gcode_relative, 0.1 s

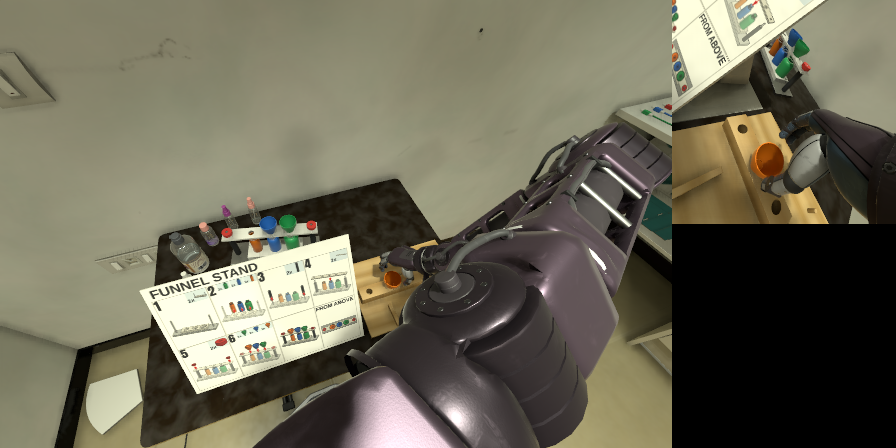R 239 -387 100, 0 0 -100, 100 10 0, 55, tips 13 5 105, 20 73 105, 5 73 106, -8 34 55, -18 32 50. Base. Head -42 52. Camera 105 -54 741, 45 -41 -79, -68 -74 0

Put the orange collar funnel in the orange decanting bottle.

G91 G1 X-0.7 Y0.6 Z-8.3 A0.0 B0.0 C0.0 S55.5
